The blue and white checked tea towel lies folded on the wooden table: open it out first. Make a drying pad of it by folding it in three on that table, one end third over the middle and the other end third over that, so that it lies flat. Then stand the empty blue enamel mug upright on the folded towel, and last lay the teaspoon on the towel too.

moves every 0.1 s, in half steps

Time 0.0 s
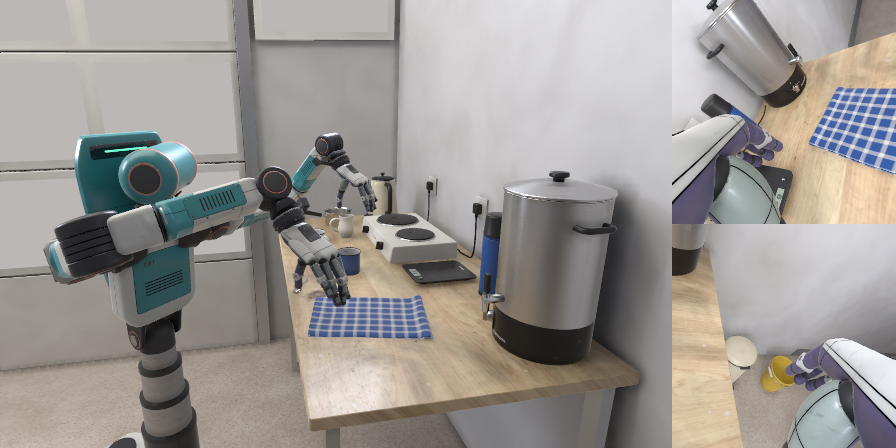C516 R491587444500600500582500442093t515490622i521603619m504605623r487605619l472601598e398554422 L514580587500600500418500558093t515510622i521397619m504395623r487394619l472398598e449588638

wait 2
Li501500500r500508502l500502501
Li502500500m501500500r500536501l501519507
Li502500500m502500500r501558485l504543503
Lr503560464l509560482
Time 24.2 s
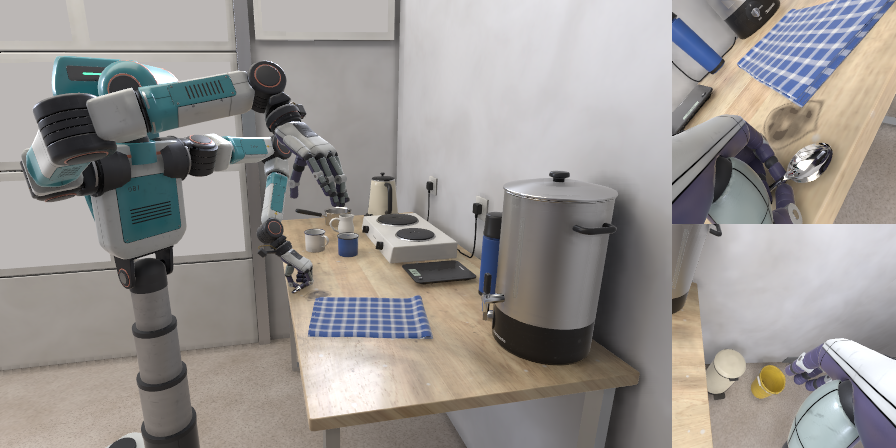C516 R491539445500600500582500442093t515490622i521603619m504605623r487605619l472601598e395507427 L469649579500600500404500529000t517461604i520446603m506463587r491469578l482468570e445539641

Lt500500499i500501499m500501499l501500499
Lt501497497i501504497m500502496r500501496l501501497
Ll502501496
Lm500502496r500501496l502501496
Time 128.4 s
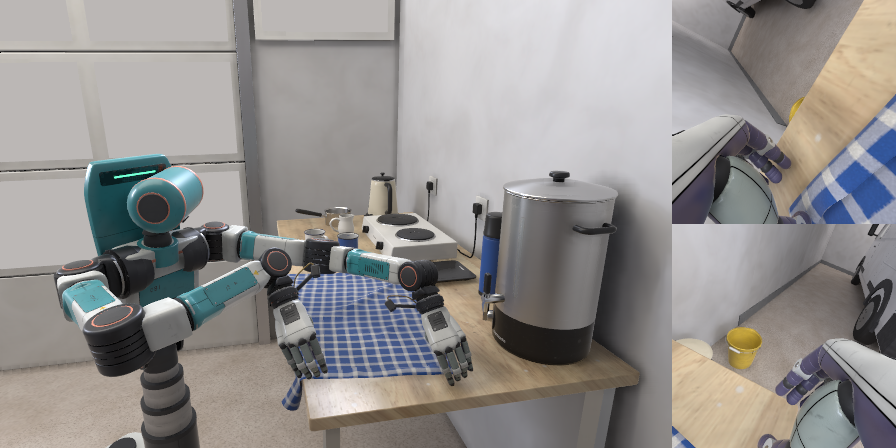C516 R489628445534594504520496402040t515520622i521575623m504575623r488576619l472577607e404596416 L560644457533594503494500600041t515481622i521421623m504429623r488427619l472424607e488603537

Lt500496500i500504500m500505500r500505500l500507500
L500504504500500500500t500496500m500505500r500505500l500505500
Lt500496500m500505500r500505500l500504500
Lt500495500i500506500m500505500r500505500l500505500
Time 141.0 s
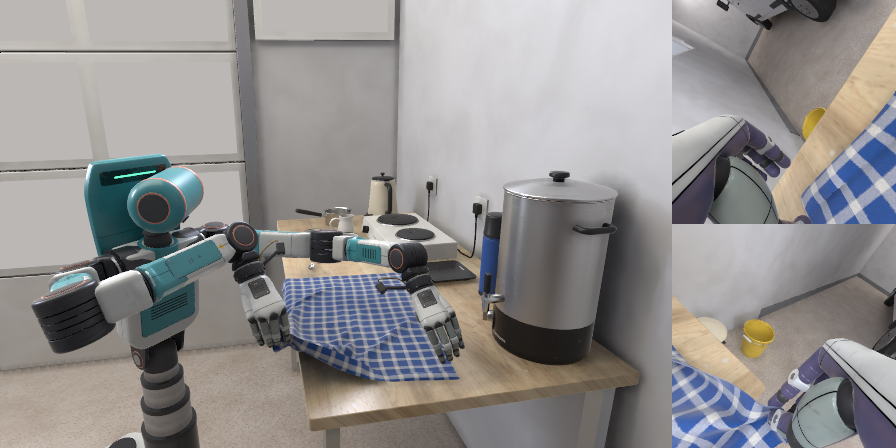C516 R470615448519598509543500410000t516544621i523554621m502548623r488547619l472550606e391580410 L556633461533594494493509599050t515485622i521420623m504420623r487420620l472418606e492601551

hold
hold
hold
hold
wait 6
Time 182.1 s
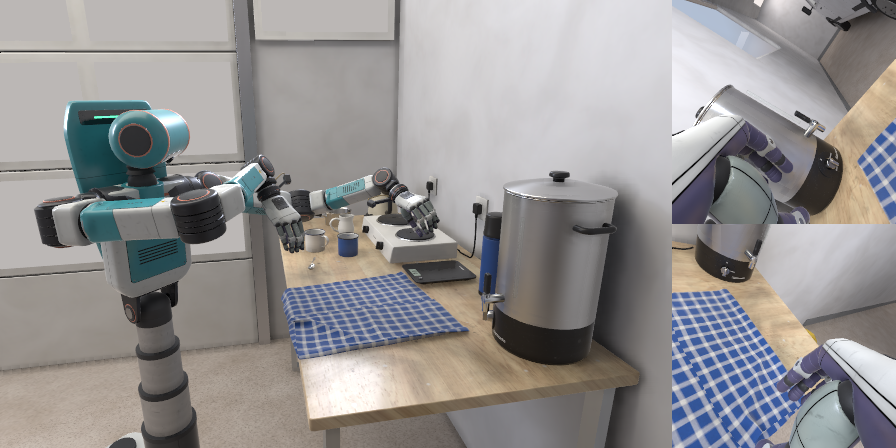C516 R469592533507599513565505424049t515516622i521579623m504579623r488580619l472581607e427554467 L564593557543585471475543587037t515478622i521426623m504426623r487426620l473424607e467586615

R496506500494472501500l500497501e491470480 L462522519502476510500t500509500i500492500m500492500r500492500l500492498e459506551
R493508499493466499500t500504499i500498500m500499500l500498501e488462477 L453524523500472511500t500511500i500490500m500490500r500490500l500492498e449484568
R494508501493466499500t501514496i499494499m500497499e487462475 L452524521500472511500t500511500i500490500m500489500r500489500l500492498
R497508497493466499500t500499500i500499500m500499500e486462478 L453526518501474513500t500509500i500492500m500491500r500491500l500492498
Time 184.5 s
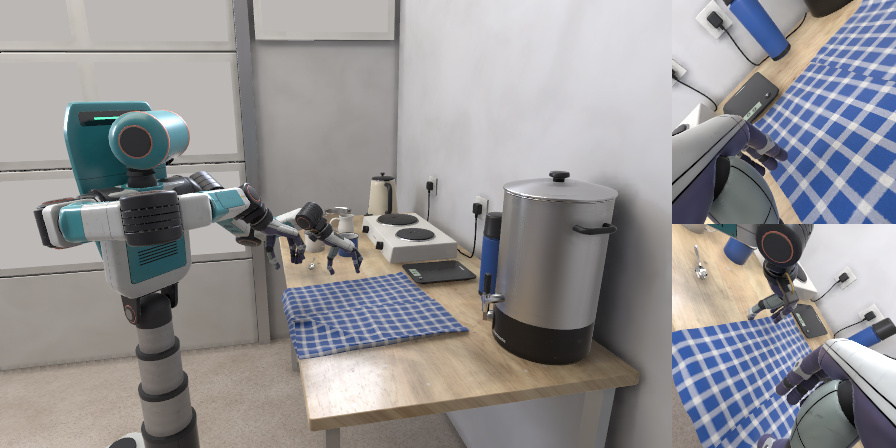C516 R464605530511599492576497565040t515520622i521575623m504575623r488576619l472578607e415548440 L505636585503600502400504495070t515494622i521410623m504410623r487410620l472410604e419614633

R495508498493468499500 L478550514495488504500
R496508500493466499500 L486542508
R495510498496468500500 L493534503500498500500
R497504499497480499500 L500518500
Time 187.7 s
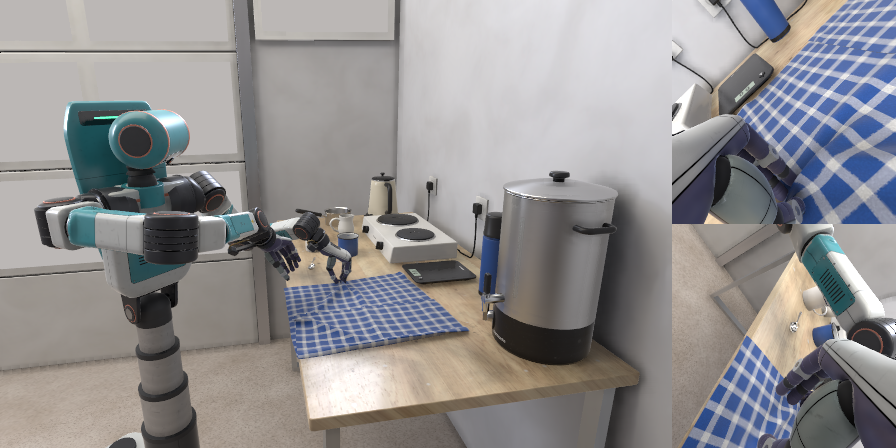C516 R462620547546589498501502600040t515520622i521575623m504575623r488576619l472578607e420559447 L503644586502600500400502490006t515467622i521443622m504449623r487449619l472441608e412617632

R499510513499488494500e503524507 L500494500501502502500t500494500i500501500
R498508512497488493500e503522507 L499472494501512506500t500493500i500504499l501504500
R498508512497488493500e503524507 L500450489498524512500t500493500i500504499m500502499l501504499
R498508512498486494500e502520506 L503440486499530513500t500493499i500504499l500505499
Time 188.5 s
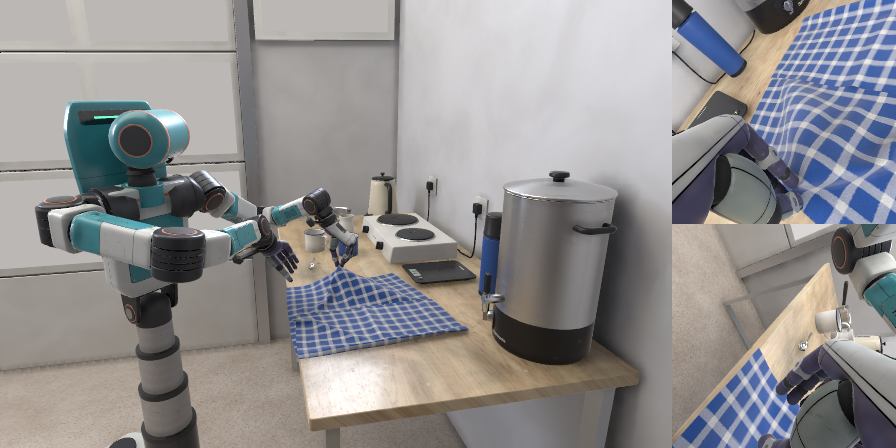C516 R462624553554584505482506598040t515520622i521575623m504575623r488576619l472578607e421569450 L503626582488599505405487527000t514463624i522447621m504449624r487452619l472449606e426604637

R498508512497486493500e501520506 L502460484502534510500t501487496i499504499m500505498
R498510512498486494500e501520506 L500464485502534510500t503474488i499510496m501509495
R498508512498488494500e501518506 L501464487504532509500t505464480i498516493m501512494
R499506507 L501476493502520506500t506462478i498519492m502513493
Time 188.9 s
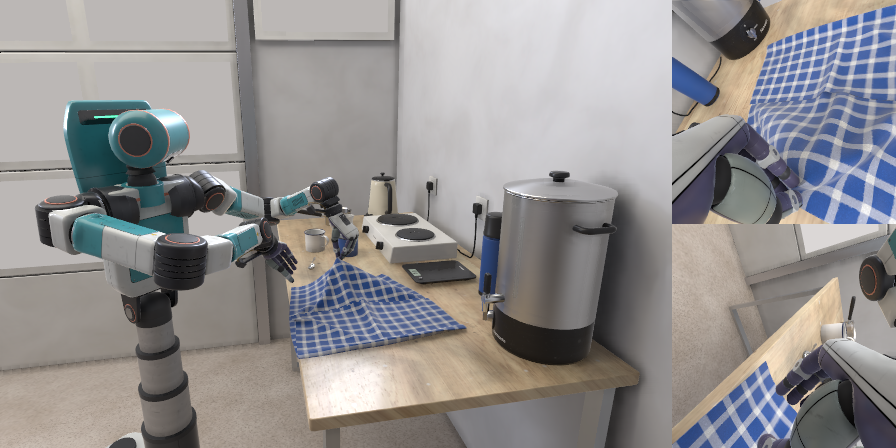C516 R462626555557582508473509596040t515520622i521575623m504575623r488576619l472578607e421573451 L503618579483598511415480549000t515461623i522447621m507450624r487452619l472450606e434596638

hold
hold
R498498501
hold
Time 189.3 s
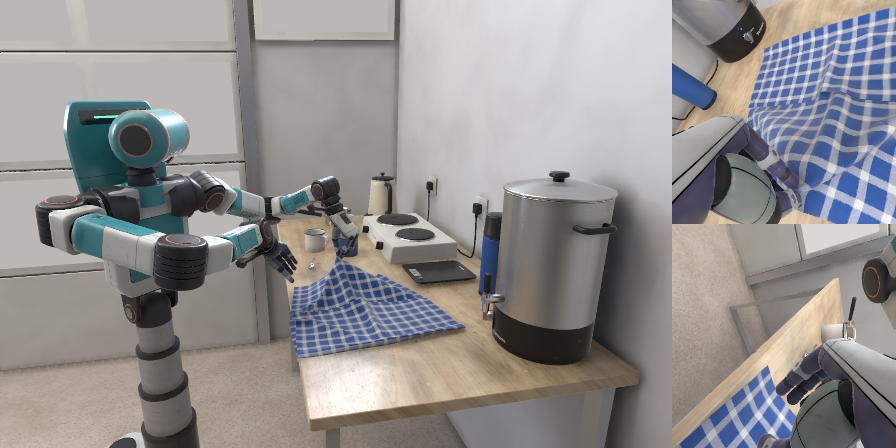C516 R462626555557582508473509596040t515520622i521575623m504575623r488576619l472578607e421574451 L503618579482598511416479550000t515460623i521447621m502451624r487452619l472450606e435595638

Lt506463478
L499500498
L499502498
hold
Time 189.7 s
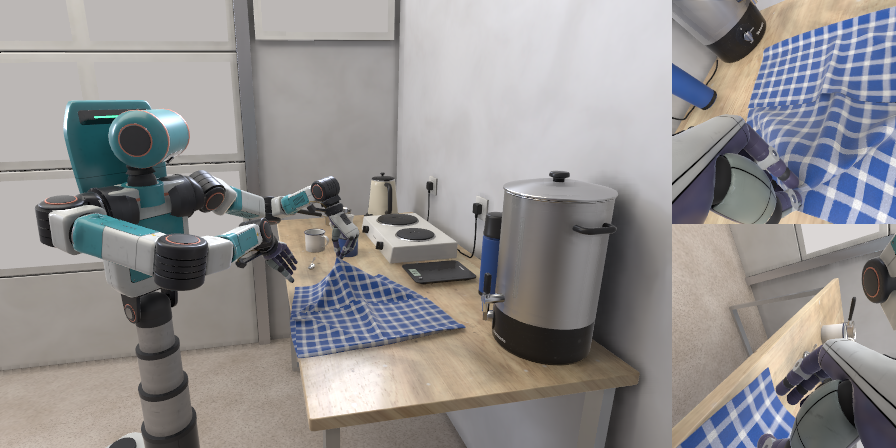C516 R462626555557582508473509596040t515520622i521575623m504575623r488576619l472578607e421574451 L503618579482598511416479550000t515460623i521447621m502452623r487452619l472450606e435595638

hold
hold
R509502511503512501500e500530511 L503496488
R519506522506524504500e500560526 L507494475
R522508525507530506500e498568536 L507494471
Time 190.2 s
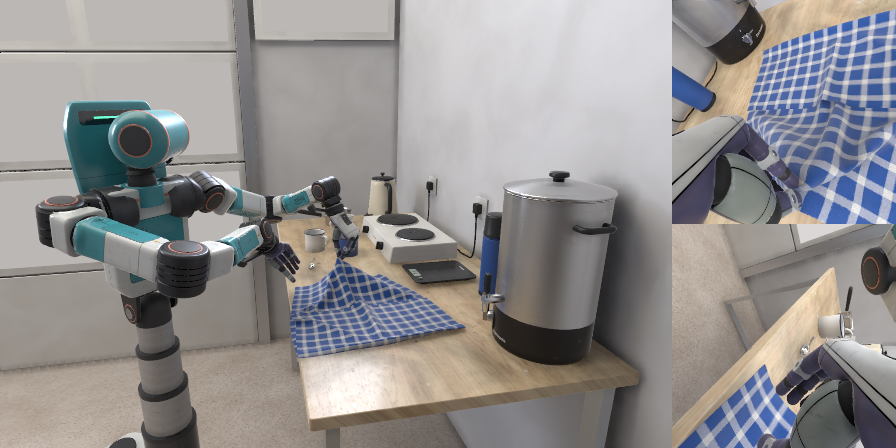C516 R464627558556582505482507598040t515520622i521575623m504575623r488576619l472578607e421580454 L504618576482598511416479550000t515460623i521447621m502452623r487452619l472450606e438594638

R522506525505530507500e497562538 L506492469
R520506526504530505500e500548541 L506492469
R522508525504530505500 L506494469
R524508525506530504500 L506494469
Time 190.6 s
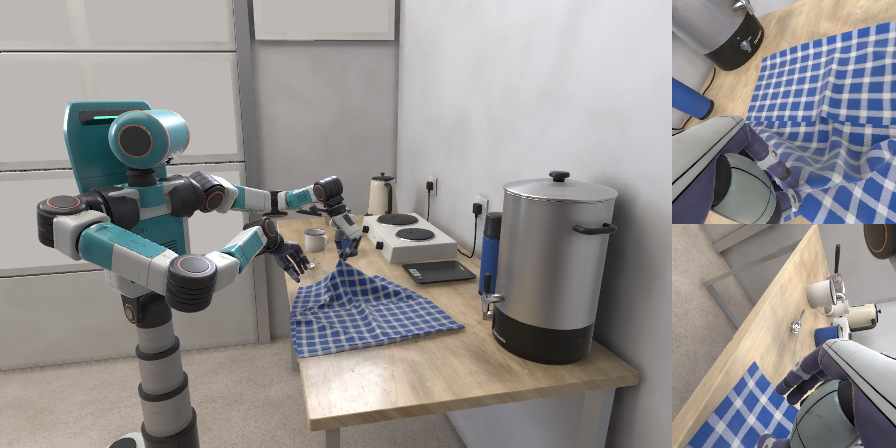C516 R469629563552585495505503600040t515520622i521575623m504575623r488576619l472578607e421590463 L506617569482598511416479550000t515460623i521447621m502452623r487452619l472450606e443588637

R521506524506528504500 L505494472
R511504515503516503500 L504496483
hold
hold
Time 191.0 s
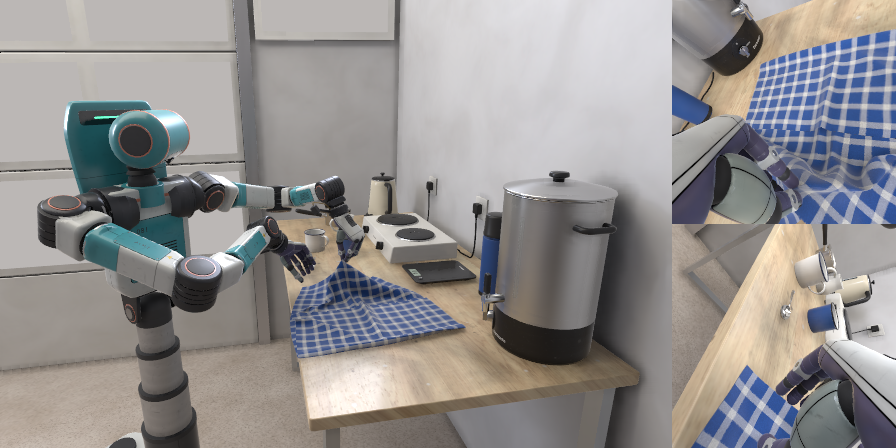C516 R472630566549587491518500598040t515520622i521575623m504575623r488576619l472578607e422593469 L507616565482598511416479550000t515460623i521447621m502452623r487452619l472450606e446584636

hold
hold
R524520529502512490500e493536540
R544540555504524483500e482568580
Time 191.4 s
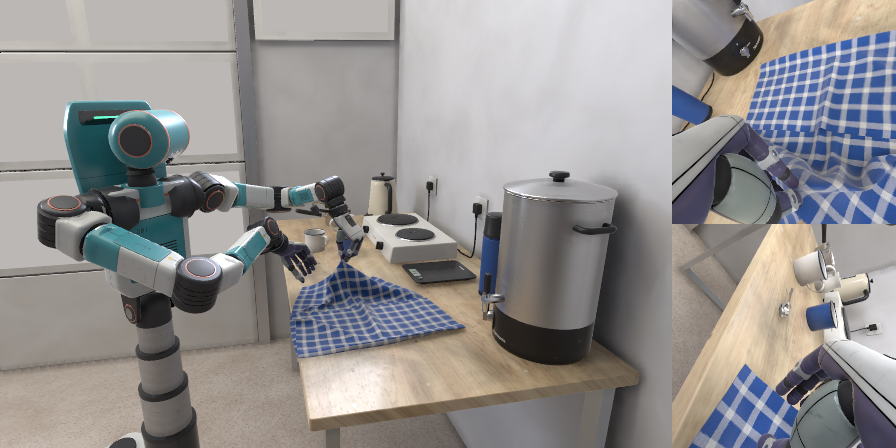C516 R474631568551585490521499598040t515520622i521575623m504575623r488576619l472578607e421596472 L506616565482598511416479550000t515460623i521447621m502452623r487452619l472450606e446584636

R543544553503520488500e474572581
R536540532502512490500e476550556
R527538508e486528528
R520532496501502497500 L499498498
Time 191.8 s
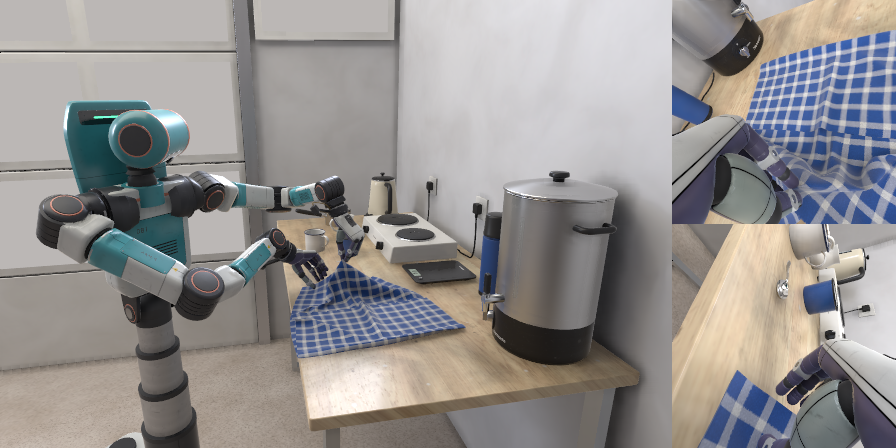C516 R482640576556582486531495595040t515520622i521575623m504575623r488576619l472578607e417607484 L506616565482598511416479550000t515460623i521447621m502452623r487452619l472450606e446584636

R512520493
R503506497
hold
hold
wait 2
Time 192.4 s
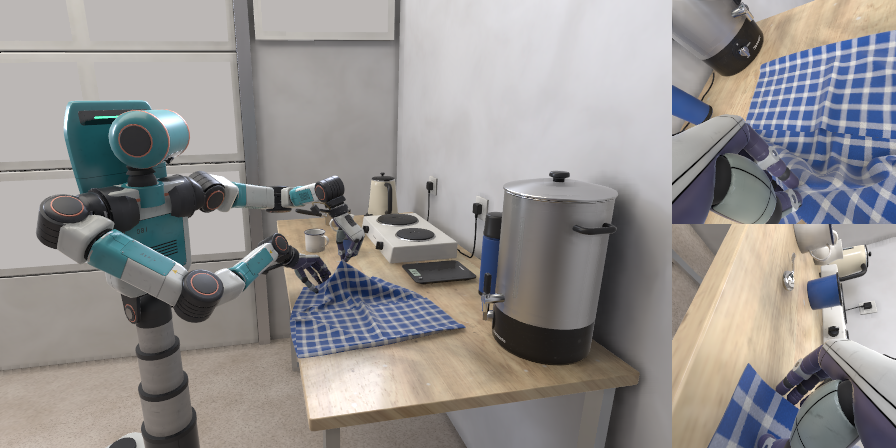C516 R484643575556582486531495595040t515520622i521575623m504575623r488576619l472578607e416608484 L507616565482598511416479550000t515460623i521447621m502452623r487452619l472450606e446584636

hold
Re509484496
Re517472493
Re518468492
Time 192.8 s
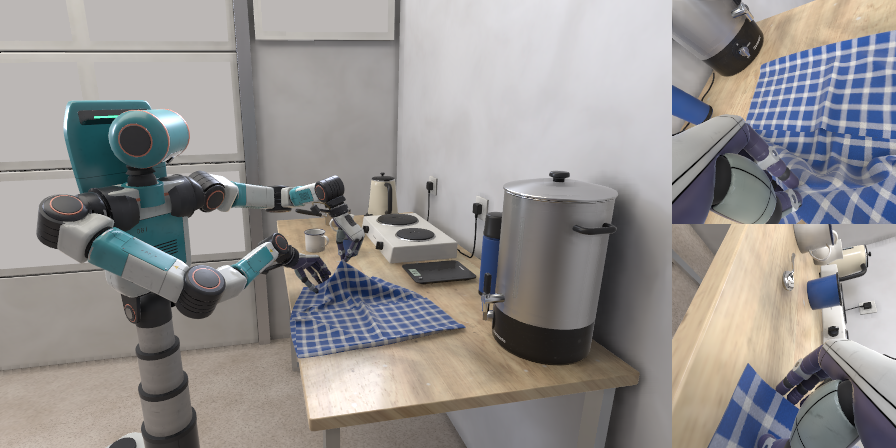C516 R484643575556582486531495595040t515520622i521575623m504575623r488576619l472578607e418605483 L507616565482598511416479550000t515460623i521447621m502452623r487452619l472450606e446584636

R502500499501496508500 L500492500
R507500497504490520500e506488498 L499482498
R511498495507486527500e504492500 L499476498
R507500495510484528500e510482498 L498474496
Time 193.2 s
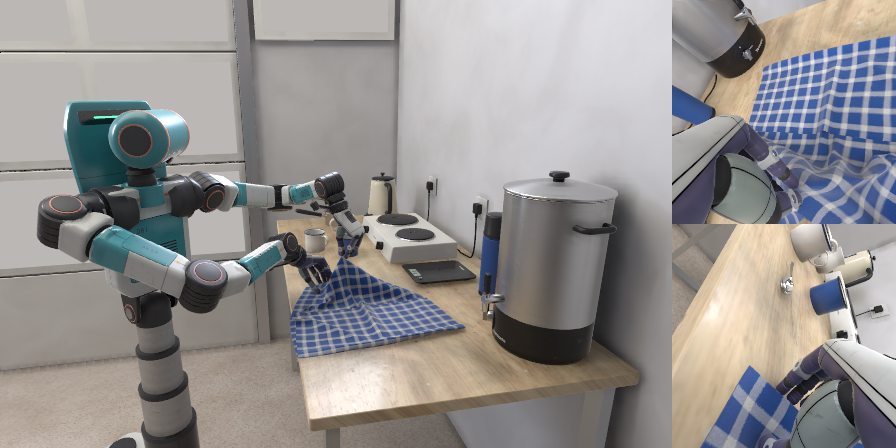C516 R485643574544590493525496597040t514520622i521575623m504575623r488576619l472578607e420601483 L506612565482598511416479550000t515460623i521447621m502452623r487452619l472450606e447583636

R504500494509488520500e510480493 L501480497
Rt502499500
Rt503499500 L500496500
Rt504499500
Rt505499500
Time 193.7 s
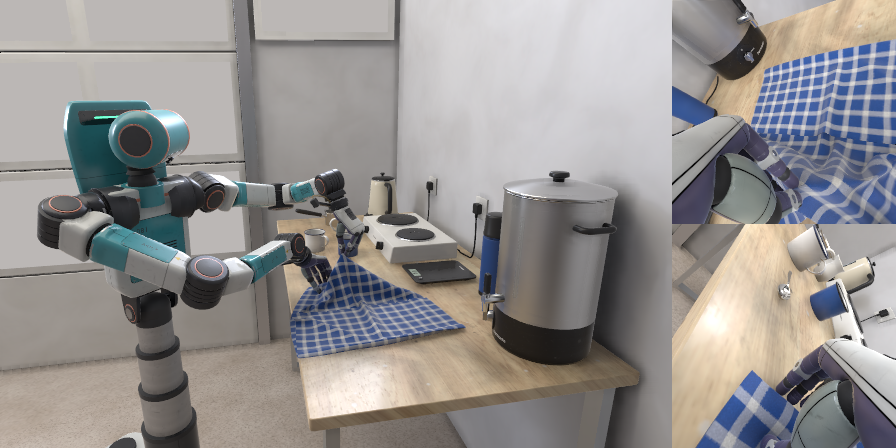C516 R485643574538592497521495598040t513521621i521575623m504575623r488576619l472578607e421598482 L507611565482598511416479550000t515460623i521447621m502452623r487452619l472450606e448581636

Rm500499500l500499500
Rt503503501i500497500m500496500r500497500l500496501
R499504498t502504501i500495500m500495500r500496500l500495501
Rm500495500r500495500l500494500e501494497
R498504496t502504500i500495500m500495500r500496500
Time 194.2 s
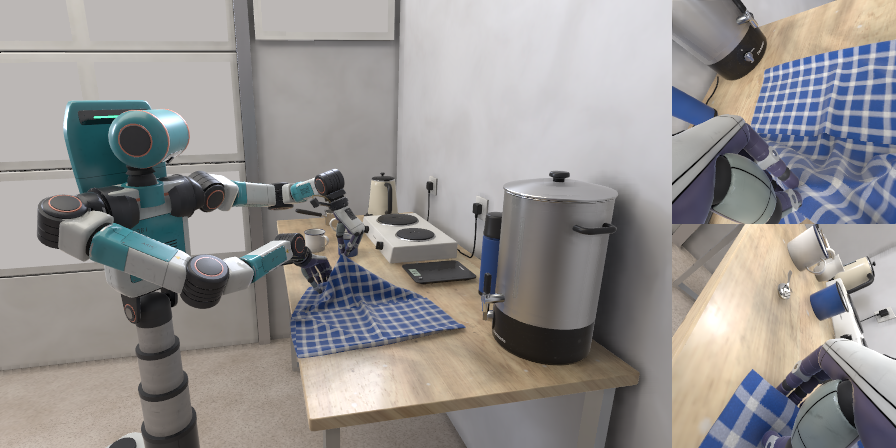C516 R485643574538592497521495598031t512524622i521571623m504570623r488571619l472571608e422598482 L507610565482598511416479550000t515460623i521447621m502452623r487452619l472450606e448581636

R498504494t503504500i500495500m500495500r500496500l500496500
R497502493t503504500i500495500m500495500r500496500l500494500
R497500493t503504500i500495500m500495500r500496500l500494500
R497500493t502504501i500495500m500495500r500496500l500495500
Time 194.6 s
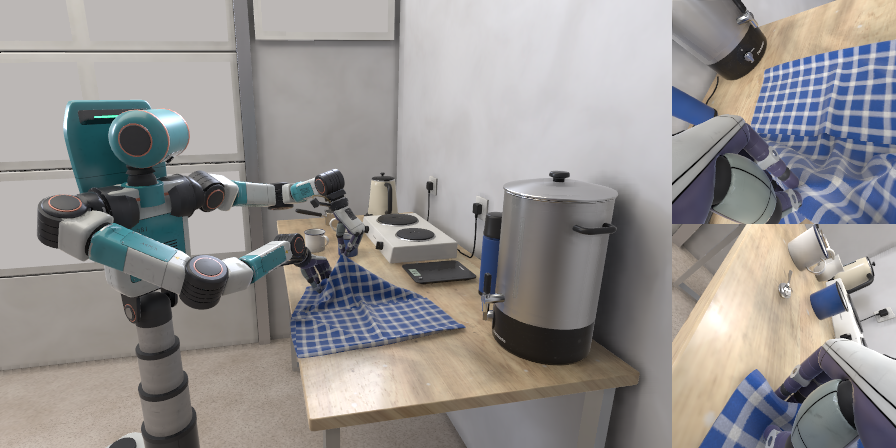C516 R485643572538592497521495598019t513530622i521565623m504563623r488566619l472565608e422597480 L507611565482598511416479550000t515460623i521447621m502452623r487452619l472450606e448581636

R498500494t502504500i500495499m500495500r500496500l500495500
R498498496t502504500i500495499m500495500r500496500
R499496498t501504500m500494500r500496500l500495500
Rt500504500i500499500m500494500r500496500l500495500
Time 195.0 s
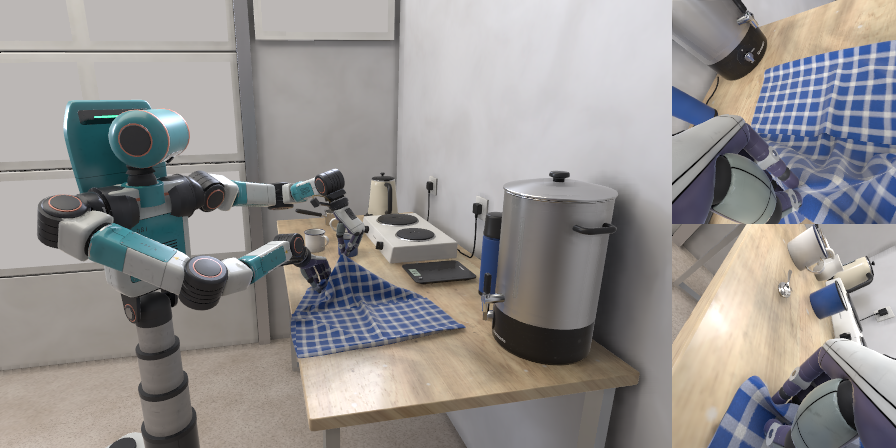C516 R485643571538592497521495598008t515534622i521559622m504556623r488561619l472559608e421597479 L507610565482598511416479550000t515460623i521447621m502452623r487452619l472450606e448581636

R498496501t500504500m500494500r500496500l501495499
Rt500504500m500494500r500496500l501495499
Rt500504500i500497499m500494499r500496500
R500498500t500505500i500496499r500496500l500499500
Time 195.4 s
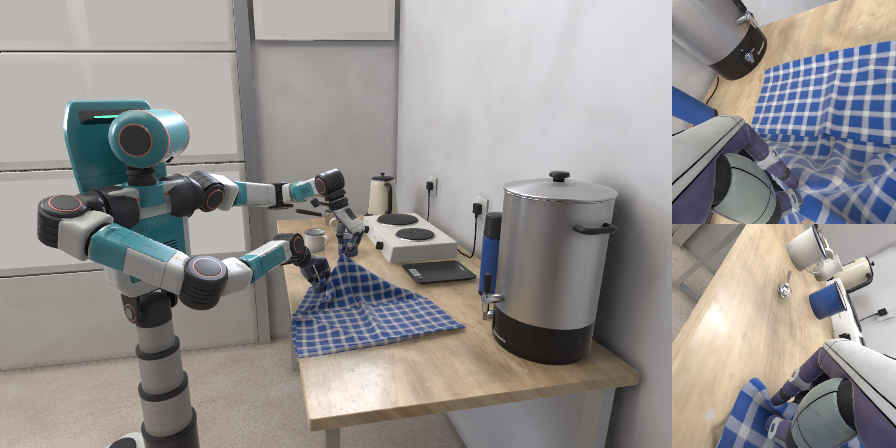C516 R485642571538592497521495598001t515538622i521558622m504550623r488556619l473554607e422597479 L507610565482598511416479550000t515460623i521447621m502452623r487452619l472450606e448581636

Rt500505500m500497500r500496500
Rt500506500i500502501r500496500
Rt500507499r500496500l500496499
Rt500508499i500499500r500495500
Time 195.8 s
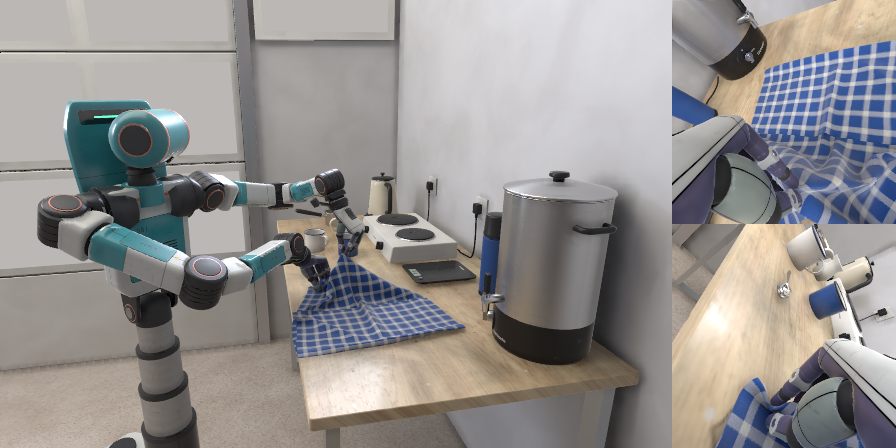C516 R485642571538592497521495598000t515541623i521559622m504551625r488551619l472552607e422597479 L507610565482598511416479550000t515460623i521447621m502452623r487452619l472450606e448581636

Ri500496499r500496500
Rt500503498
Ri500496499
Rt500503498i500496499
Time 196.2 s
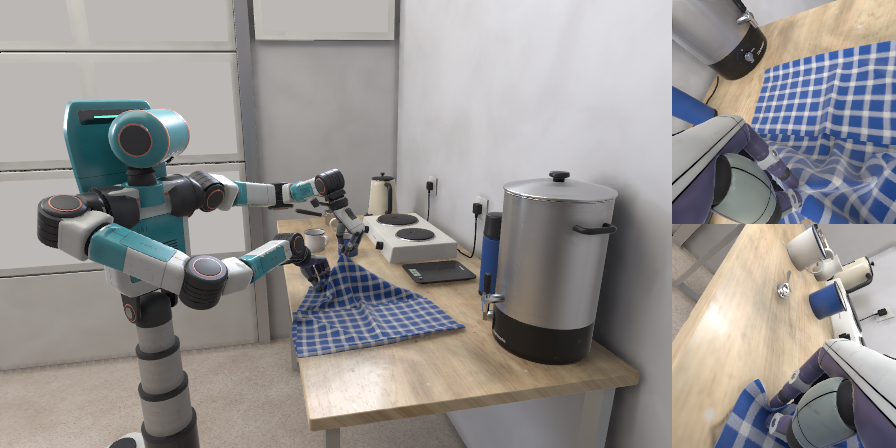C516 R485642571538592497521495598000t515540623i521554621m504550625r488548619l472550606e422597479 L507611565482598511416479550000t515460623i521447621m502452623r487452619l472450606e448581636

Rt500503499i500496499
Ri500496499
Ri500495499
hold
Rt501510496m501495497
R497500499498500501500t503523489i499490496m501492495
R491496489488496497500t505534481i498484493m501488494 L496504491
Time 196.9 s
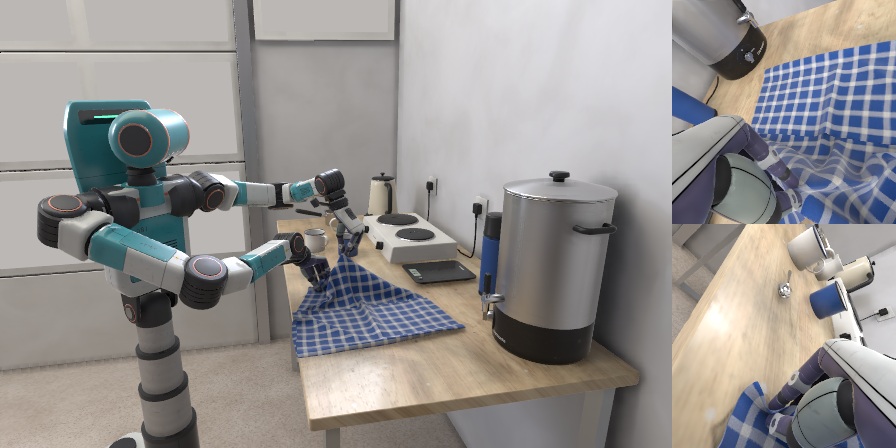C516 R484642571538592495521496598000t515541623i522552620m504550624r488548619l472550606e422597479 L507611565482598511416479550000t515460623i521447621m502452623r487452619l472450606e448581636

R482494479477492493500t505536478i498482492m501487493e504490489 L493510479
R477492473474492490500t505535479e500500491 L491512474
R477490473472492490500e500496491 L491512474
R477490473472492490500e502494495 L493512475
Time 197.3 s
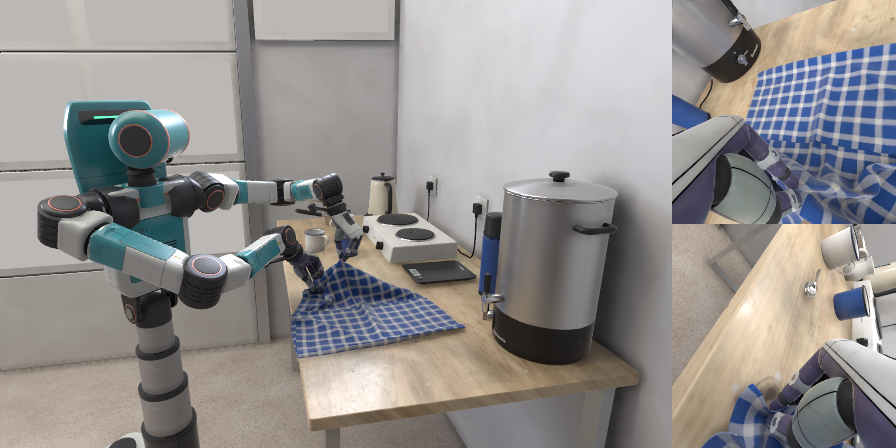C516 R480640565546586480515515598000t515541623i520552620m504550624r488548619l472550606e422596477 L505614559482598511416479550000t515460623i521447621m502452623r487452619l472450606e450577635

R477492473470490491500e498500496 L493514475
R475494474470490491500e497506499 L491514474
R476494475472492490500e496510500 L491512475
R485496485482496495500e496508502 L495506485
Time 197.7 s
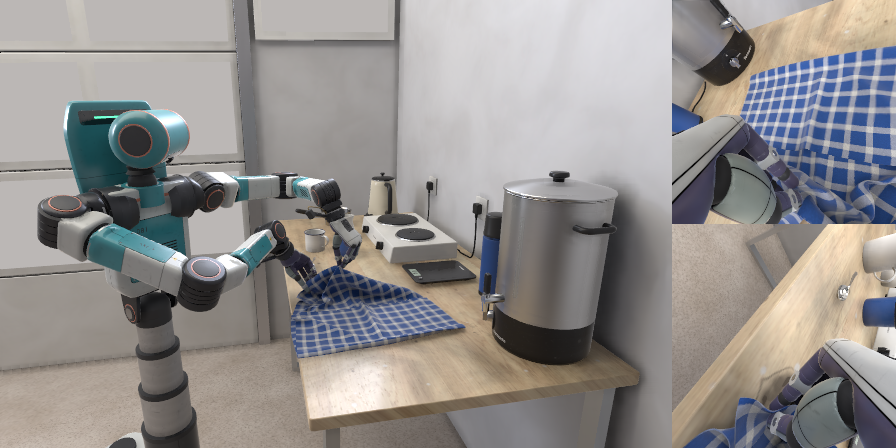C516 R476639559554577467510533594000t515541623i520552620m504550624r488548619l472550606e422597476 L504617554482598511416479550000t515460623i521447621m502452623r487452619l472450606e453571634

R496496495
hold
L498500501
hold
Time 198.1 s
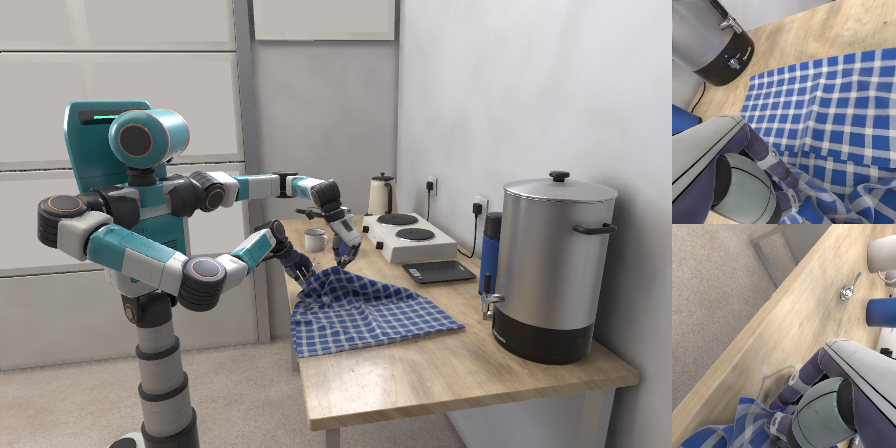C516 R476638558554577466510534593000t515541623i520552620m504550624r488548619l472550606e421597477 L503617553482598511416479550000t515460623i521447621m502452623r487452619l472450606e454570634

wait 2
R498498501i499483492
R498496501t504525486i500490496m500497497r499505501l499505501
R498494501t501501496i500510502m499510499r499514502l497514502
R497492499t500481500i500518503m500519499r499524500l500523501
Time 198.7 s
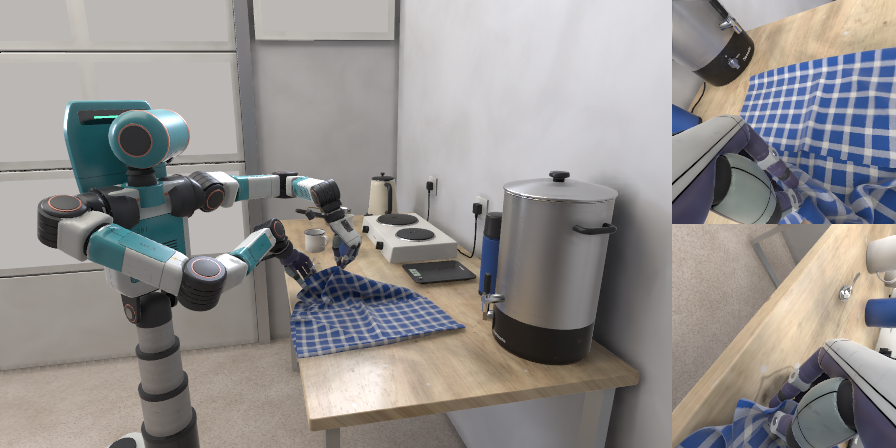C516 R475638559554577466510534593000t515543620i522558622m504555623r487557621l470560608e422597477 L503617553482598511416479550000t515460623i521447621m502452623r487452619l472450606e453570634

R496490500t499474501i501520502m500520500r500522500l500518501
R494488501t500478501i499515500m501512499r501511499l500512500
R492488501t500491500i499507500m500508500r501505499l501506499
R490486502t500499500i499502500
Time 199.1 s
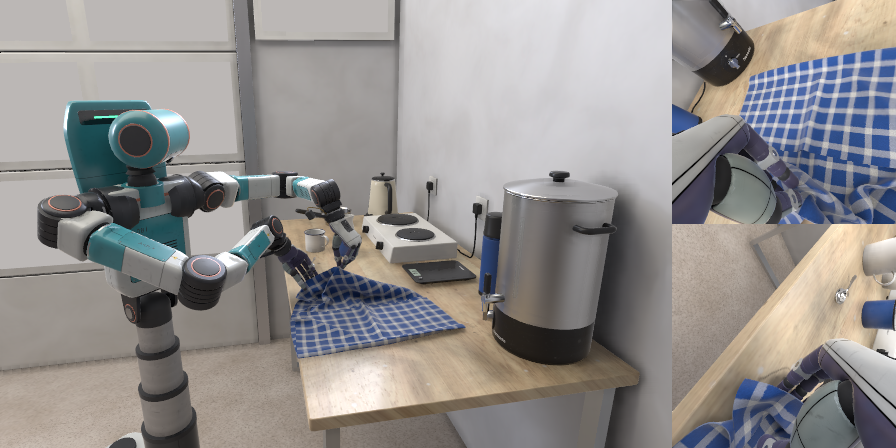C516 R474635559554577466510534593040t515519622i521575623m504573623r487574620l471576608e422596476 L503617553482598511416479550000t515460623i521447621m502452623r487452619l472450606e453570634

R490484502
R490484502m500501500r500501500
R490486502
R490488502
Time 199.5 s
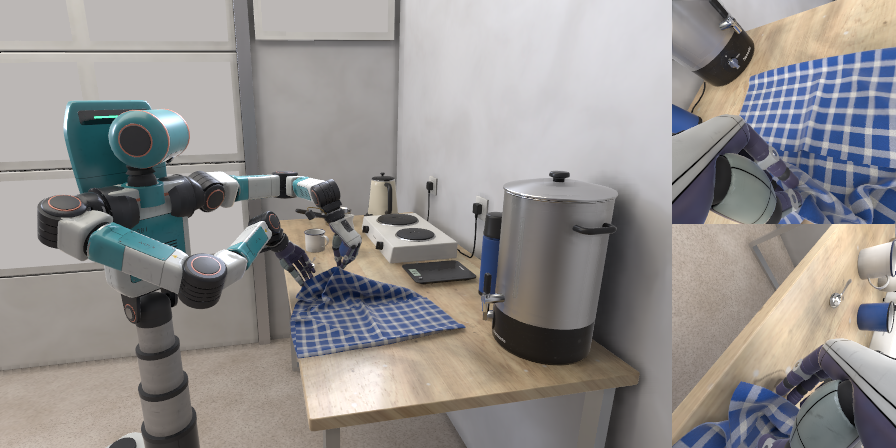C516 R472632559554577466510534593040t515520622i521575623m504575623r488575620l472577607e422595476 L503617553482598511416479550000t515460623i521447621m502452623r487452619l472450606e453570634

R494492502
hold
hold
R506514504
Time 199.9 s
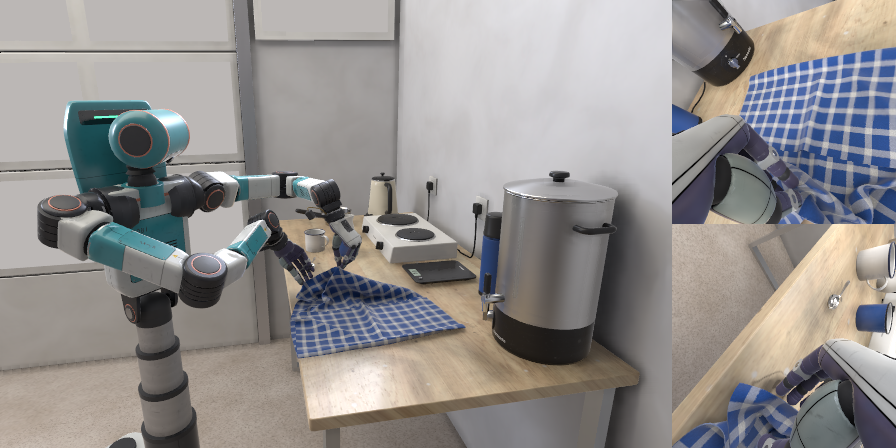C516 R472632559554577466510534593040t515520622i521575623m504575623r488575620l472577607e422595476 L503617553482598511416479550000t515460623i521447621m502452623r487452619l472450606e453570634

R509530507
R512536508
R513532505
R507518501
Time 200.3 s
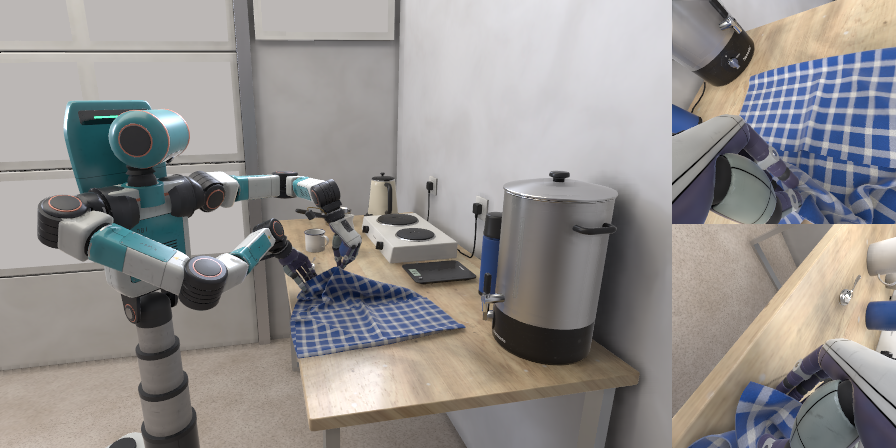C516 R475639561554577465511535593040t515520622i521575623m504575623r488575620l472577607e422597479 L503617553482598511416479550000t515460623i521447621m502452623r487452619l472450606e453570634

hold
hold
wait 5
Rt500504500i500497500m500496500r500497500l500496500
Rt500505500i500495500m500494500r500495500l500494500
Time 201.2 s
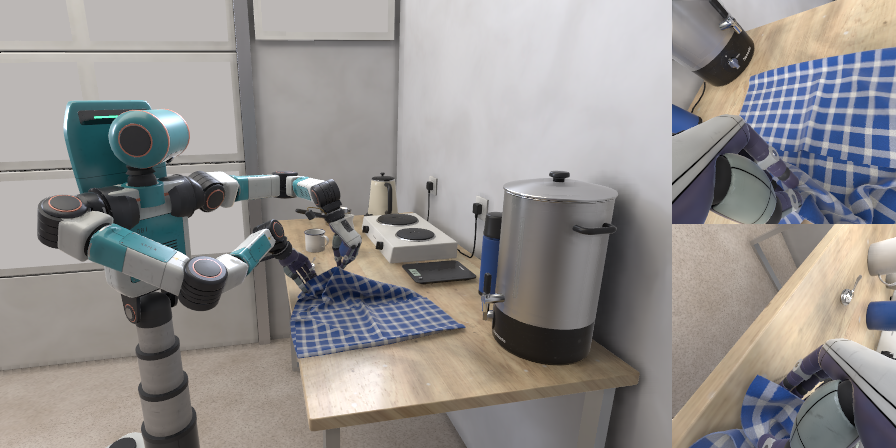C516 R475639561554577466510534593039t515521622i521574623m504574623r488575620l472576607e421597479 L503617553482598511416479550000t515460623i521447621m502452623r487452619l472450606e453570634

Rt500505500i500495500r500495500
Rt500505500i500495500m500494500r500495500l500495500
Rt500504500i500495500m500494500r500495500l500493500
Rt500504500i500495500m500494500r500495500
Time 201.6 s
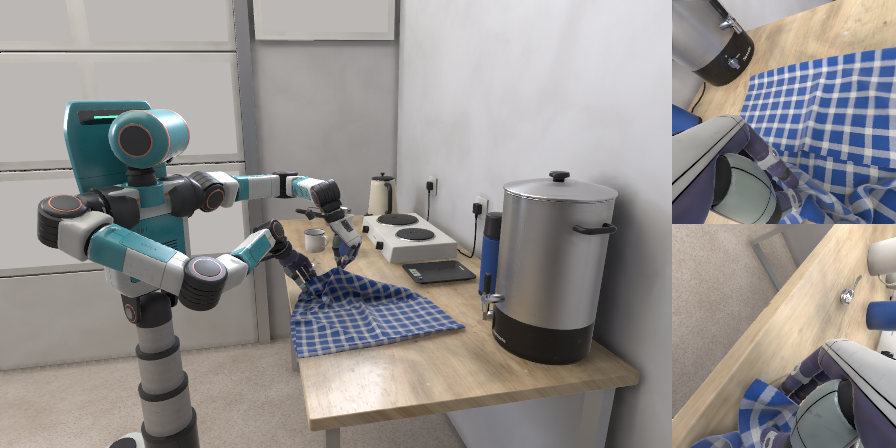C516 R475639561554577466510534593025t515527622i521568623m504566623r488568620l472568607e421597479 L503617553482598511416479550000t515460623i521447621m502452623r487452619l472450606e453570634

Rt500504500i500495500m500494500r500495500l501494500
Rt500505500i500495500m500494500r500495500
Rt500505500i500495499m500494500r500495500l500496500
Rt500505500i500495499m500494500r500495500
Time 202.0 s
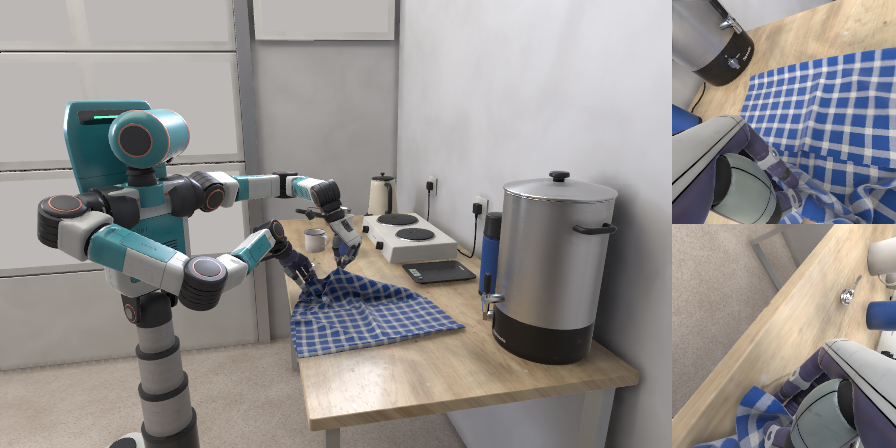C516 R475639561554577466510534593013t515532622i521561623m504558623r488562620l473562608e421597479 L503617553482598511416479550000t515460623i521447621m502452623r487452619l472450606e453570634

Rt500505500m500494500r500495500l500497500
Rt500505500i500499500m500494500r500495500
Rt500505500m500494500r500495500l500497500
Rt500505500i500499500m500494500r500495500l500497500
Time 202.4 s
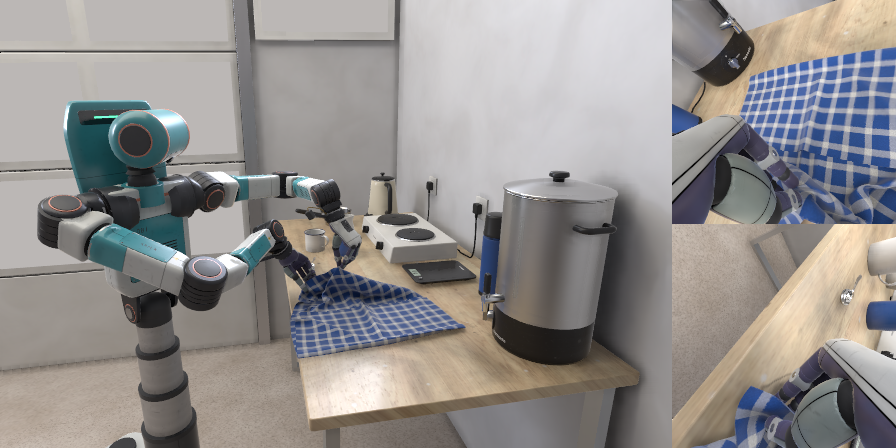C516 R475639561554577466510534593002t515538622i521559622m504551623r488555620l472559608e421597479 L503617553482598511416479550000t515460623i521447621m502452623r487452619l472450606e453570634

Rt500505500i500496499r500494500l500497500
Rt500506499m500497499r500494500l500496499
Rt499507499i500496499l500495499
Rt499507499
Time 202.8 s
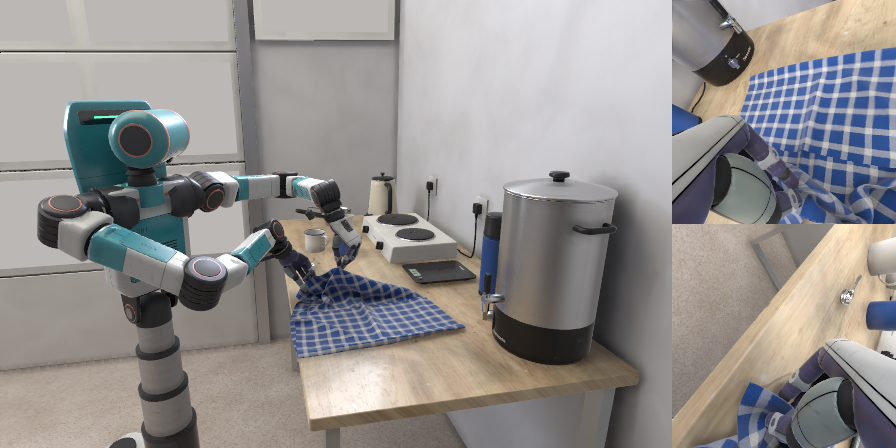C516 R475639561554577466510534593000t516541623i521556621m504550624r487548620l472554607e421597479 L503617553482598511416479550000t515460623i521447621m502452623r487452619l472450606e453570634

Rt499503499i500497499l500501500
Rt499501499i500496499l500499500
Rl500497500
Rl501500500
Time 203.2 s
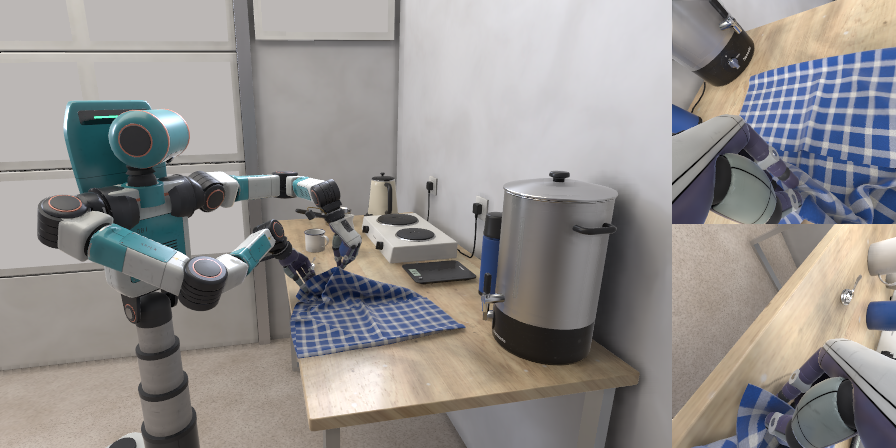C516 R475639561554577466510534593000t516540623i521555621m504550624r488548620l472551606e421597479 L503617553482598511416479550000t515460623i521447621m502452623r487452619l472450606e453570634

Ri500496499l500498500
Ri500495499
hold
Ri500495499
Rt500509497i499497499m501496498
Rt501522490i499490496m501493496
Rt504533482i498484493m501489494
Rt504536479i498482492m501488494
Rt504535479
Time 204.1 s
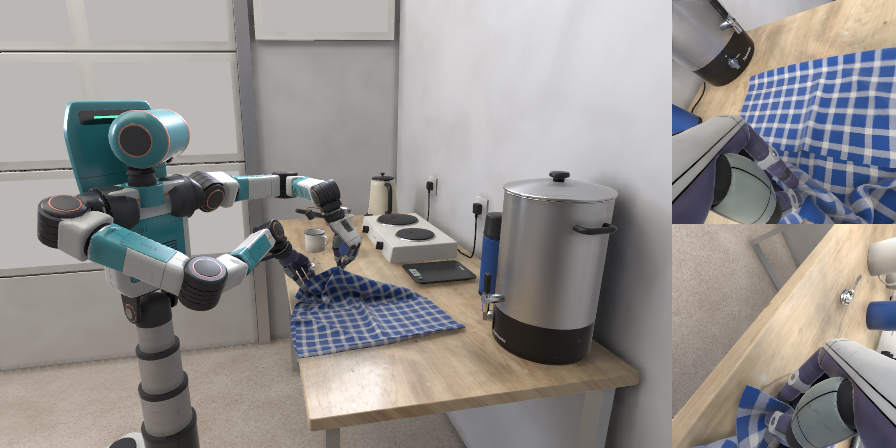C516 R475639561554577466510534593000t517542623i522552620m505549624r488548620l472550606e421597479 L503617553482598511416479550000t515460623i521447621m502452623r487452619l472450606e453570634

hold
Rm500488493
hold
Rt504535479
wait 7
R487478495504492498500 L497514514497506499500
R473458488510484498500 L495530528496510495500
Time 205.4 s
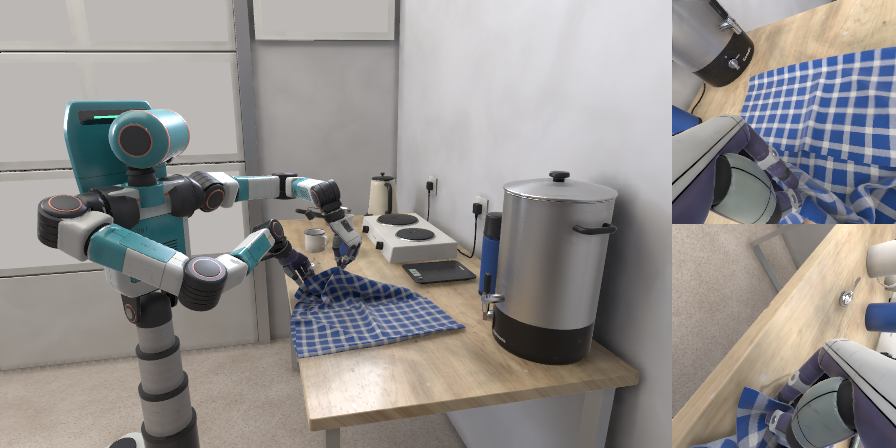C516 R474637560555577468508533594000t517542623i522552620m504548623r488548620l472550606e421597477 L503618555483598510417480551000t515460623i521447621m502452623r487452619l472450606e452574635

R469450483513482499500 L491536534494510492500
R471452484511482500500 L492532532496510491500
R483472490 L495520519
R494490496
